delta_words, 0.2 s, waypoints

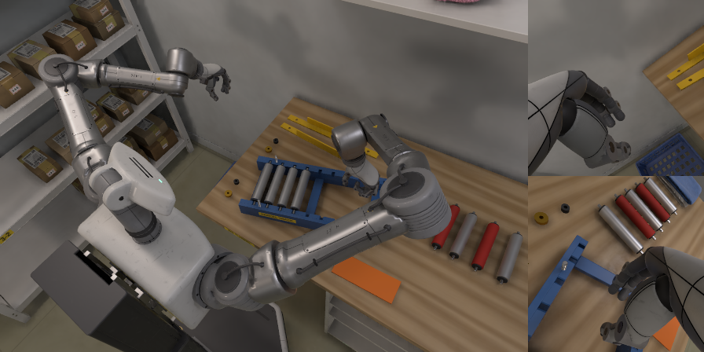R 165 974 643, -32 94 13, 85 34 -40, 41, tips 14 22 134, 25 79 136, 7 79 136, -11 44 71. L -269 881 1026, 0 100 0, -60 0 -80, 30, tips 15 -27 134, 26 -74 135, 7 -74 135, -11 -43 71. Base. Camera 1103, -10 80 59, 99 12 0

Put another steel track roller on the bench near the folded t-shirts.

R left 50 away 15 tipaway 2 ccw 3 tipleft 5t500500500m500500500r500500500 L right 0 open 1t500500499m500500500r500499499 B500500500
